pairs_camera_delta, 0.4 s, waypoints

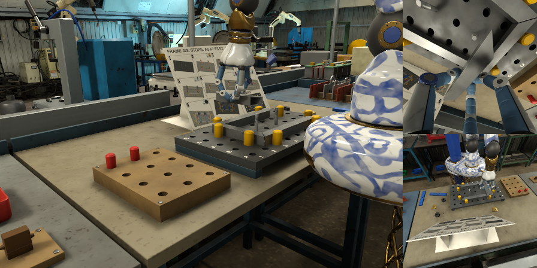R 89 -103 886, -7 92 38, -72 22 -66, 16, tips 0 -27 147, 6 8 143, -9 8 143. Base. Camera 298, -2 -96 -29

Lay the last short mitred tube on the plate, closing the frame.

position x=+145 y=-17 z=+62 rotation rx=-0.1 ry=+0.2 rz=-0.4 grip=-15 thumb thumb_x=+0 thumb_y=+29 thumb_z=-15 index index_x=-1 index_y=-20 index_z=-7 middle middle_x=-1 middle_y=-17 middle_z=-5 | base forward=+0 left=+0 turn_left=+0.0
